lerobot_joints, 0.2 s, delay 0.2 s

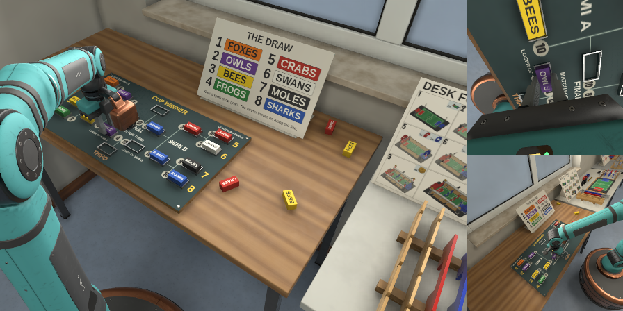R joints -54 1 112 0 67 133, 402 468 838, 0 0 -100, 98 19 0, 23. Camera 108 -400 1556, 49 51 -71, 72 -69 0
{"j1.pos": -53.9, "j2.pos": 0.7, "j3.pos": 112.1, "j4.pos": -0.1, "j5.pos": 66.9, "j6.pos": 133.1, "grip.pos": 21}

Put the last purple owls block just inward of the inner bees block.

{"j1.pos": -53.9, "j2.pos": 0.5, "j3.pos": 111.8, "j4.pos": -0.1, "j5.pos": 67.4, "j6.pos": 133.1, "grip.pos": 38}
